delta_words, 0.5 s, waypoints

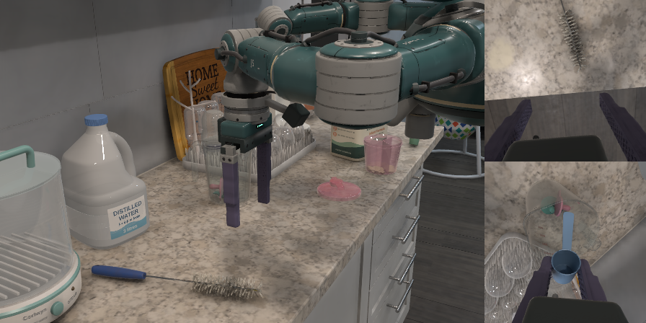R -18 301 1167, -36 88 31, -93 -34 -12, 29. L 1 327 706, 0 100 0, 51 0 86, 80. Camera 520, -1 34 94, 100 3 0

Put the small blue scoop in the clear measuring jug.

R left 16 down 61 away 9 tipaway 0 close 6 L right 0
